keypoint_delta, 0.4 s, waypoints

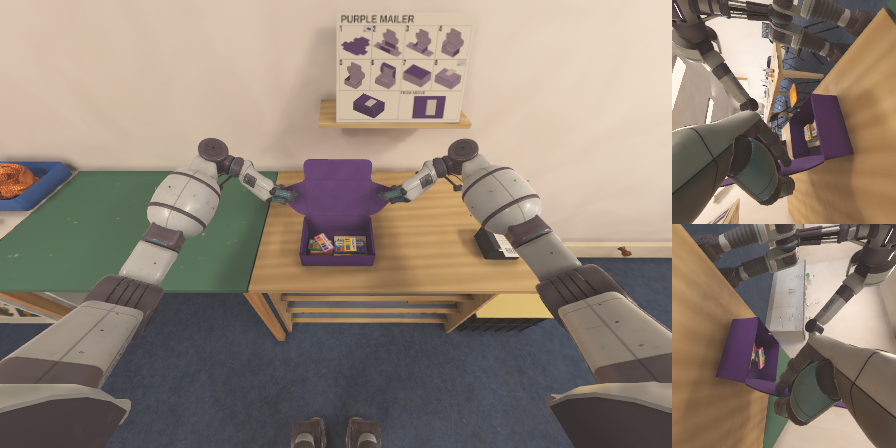R 176 553 600, -66 61 44, -60 -7 -80, 13, tips 22 42 153, 30 69 155, 6 81 155. L -162 551 599, 66 61 43, -59 7 81, 16, tips 21 -38 153, 30 -73 154, 6 -75 155. Base. Head 0 50. Camera 1542, 0 77 64, 100 0 0

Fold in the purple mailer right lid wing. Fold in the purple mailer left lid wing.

R500500500492499490507501510t501510497i499492497m500496499 L500500500503500497498501504t500501500i500508500m500499500 B500500500
